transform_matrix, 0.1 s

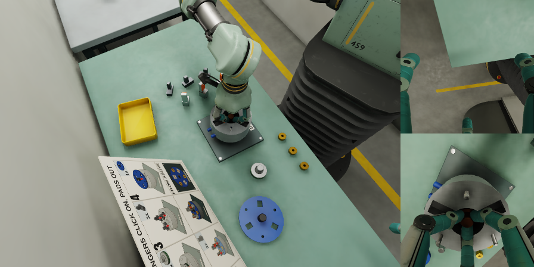R 450 -189 97, 0 0 -100, -94 35 0, 12, tips 0 -14 146, 12 7 146, -12 7 145. L 487 304 217, 0 0 -100, 0 -100 0, 142, tips 0 82 147, 71 -41 147, -71 -41 147. Base. Camera 731 3 689, -28 -34 -90, -68 73 -6
right matrix: -0.347 -0.938 0.000 0.450 -0.938 0.347 0.003 -0.189 -0.003 0.001 -1.000 0.097; gripper: 0.012; thumb: 0.000 -0.014 0.146; index: 0.012 0.007 0.146; middle: -0.012 0.007 0.145
left matrix: 1.000 0.001 -0.002 0.487 0.001 -1.000 0.001 0.304 -0.002 -0.001 -1.000 0.217; gripper: 0.142; thumb: 0.000 0.082 0.147; index: 0.071 -0.041 0.147; middle: -0.071 -0.041 0.147
base: 0.000 0.000 0.000

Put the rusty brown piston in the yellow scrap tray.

right matrix: -0.347 -0.938 0.000 0.450 -0.938 0.347 0.003 -0.190 -0.003 0.001 -1.000 0.104; gripper: 0.000; thumb: 0.000 0.005 0.135; index: -0.009 -0.006 0.130; middle: 0.009 -0.005 0.130
